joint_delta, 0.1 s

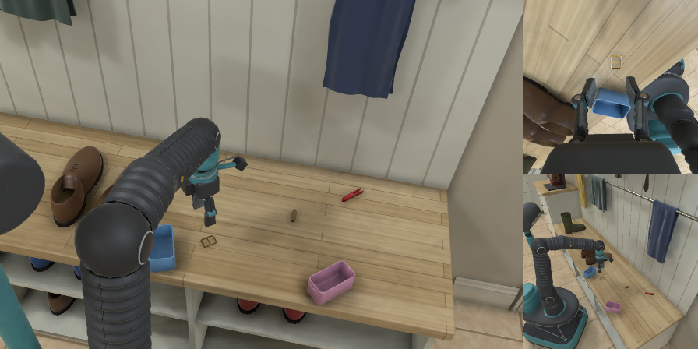R joints -42 4 109 0 67 45, 387 292 100, 0 0 -100, -6 -100 0, 50. Torso joints 71. Camera -8 -450 1072, 42 57 -71, 83 -56 5

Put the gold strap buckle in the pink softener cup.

R505510527500463500497
